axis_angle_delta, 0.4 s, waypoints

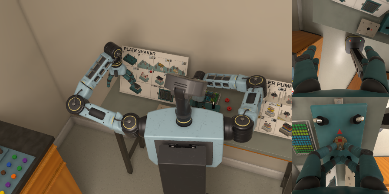R 451 -47 77, 0 0 -100, -96 28 0, 12, tips 19 -14 131, 19 14 131, -19 6 128, -19 -6 128. L 379 347 344, 0 0 -100, 0 -100 0, 112, tips 19 66 131, 19 -66 131, -19 -66 131, -19 66 131. Base. Camera -830 -96 1638, 64 17 -75, 12 -98 -12

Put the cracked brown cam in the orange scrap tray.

right position: 0.0 0.0 2.1; gripper: 0.0; thumb: 0.0 1.0 -0.4; index: 0.0 -1.8 -0.7; middle: 0.0 -0.7 -0.3; ring: 0.0 0.7 -0.3
left position: 0.0 0.0 0.0; rotation: 0.94 0.34 0.05 0.1
base: 0.0 0.0 0.0
